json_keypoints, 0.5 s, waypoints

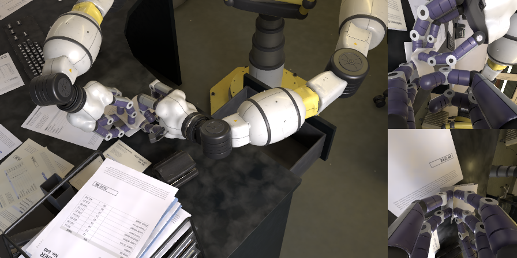R 839 -286 763, -49 21 -85, -78 34 53, 0, tips 29 -8 235, 29 17 236, -29 14 235, -29 -11 235. L 792 -227 853, -39 -90 -18, -6 -17 98, 44, tips 29 -41 152, 29 -110 237, -29 -111 236, -29 -34 156. Camera 1645 353 1938, -56 -26 -78, -36 93 -6
{"right": {"points": [897.1, -311.6, 865.2, 846.6, -289.7, 758.1, 831.0, -283.0, 768.7], "thumb": [29.4, -8.0, 235.2], "index": [29.5, 16.6, 235.8], "middle": [-29.5, 13.7, 235.2], "ring": [-29.5, -10.5, 235.3]}, "left": {"points": [838.9, -118.7, 874.4, 790.4, -232.5, 884.7, 794.2, -221.9, 821.8], "thumb": [29.5, -40.6, 151.9], "index": [29.5, -110.0, 237.1], "middle": [-29.5, -110.8, 236.4], "ring": [-29.5, -34.4, 156.0]}}

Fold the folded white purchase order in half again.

{"right": {"points": [897.4, -313.5, 856.4, 846.9, -291.6, 749.3, 831.3, -284.8, 759.9], "thumb": [29.4, 6.0, 228.7], "index": [29.5, -4.1, 227.3], "middle": [-29.5, -4.6, 227.0], "ring": [-29.5, 9.6, 226.4]}, "left": {"points": [853.1, -99.9, 884.6, 804.4, -214.4, 898.2, 808.7, -202.4, 828.2], "thumb": [29.5, -40.5, 151.9], "index": [29.5, -116.7, 234.6], "middle": [-29.5, -116.7, 234.6], "ring": [-29.5, -34.3, 155.9]}}
